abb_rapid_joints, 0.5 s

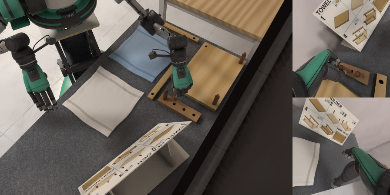R joints 70 63 -44 131 61 -95 56, 456 -199 213, 0 0 -100, 100 0 0, 96, tips 15 -12 123, 21 106 124, 4 106 125, -13 107 122, -28 104 102. L joints 47 28 -11 91 37 -87 -1, 617 270 112, -1 0 -100, -97 24 0, 7, tips 16 -31 124, 15 -63 126, 7 -44 69, -10 -41 61, -21 -40 55. Torso joints 231. Base. Camera 1093 -113 1077, -46 23 -86, 46 89 0
T_ROB_R: MoveAbsJ [70.0,62.6,-44.1,131.2,61.0,-94.7,56.0], vmax, fine, tool0;
T_ROB_R: g_MoveTo 96.0;
T_ROB_R: Set_thumb [15.0,-11.9,123.1];
T_ROB_R: Set_index [21.1,105.6,124.2];
T_ROB_R: Set_middle [3.9,106.2,125.3];
T_ROB_R: Set_ring [-12.5,106.7,121.6];
T_ROB_R: Set_little [-28.2,104.3,102.2];
T_ROB_L: MoveAbsJ [47.3,28.5,-11.4,90.6,36.9,-87.0,-1.0], vmax, fine, tool0;
T_ROB_L: g_MoveTo 7.1;
T_ROB_L: Set_thumb [15.6,-31.3,124.3];
T_ROB_L: Set_index [15.1,-63.2,125.7];
T_ROB_L: Set_middle [6.6,-43.6,69.1];
T_ROB_L: Set_ring [-9.8,-40.7,61.3];
T_ROB_L: Set_little [-21.2,-40.0,55.4];
Set_torso [230.6];
Set_base [0.0,0.0,0.0];

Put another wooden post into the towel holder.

T_ROB_L: MoveAbsJ [39.7,34.6,-3.8,98.6,37.6,-88.8,2.9], vmax, fine, tool0;
T_ROB_L: g_MoveTo 0.0;
T_ROB_L: Set_thumb [15.9,-37.4,123.1];
T_ROB_L: Set_index [16.2,-56.9,123.5];
T_ROB_L: Set_middle [6.6,-43.6,66.4];
T_ROB_L: Set_ring [-9.8,-41.5,59.8];
T_ROB_L: Set_little [-21.1,-40.7,53.7];
Set_base [-0.1,-0.1,0.0];
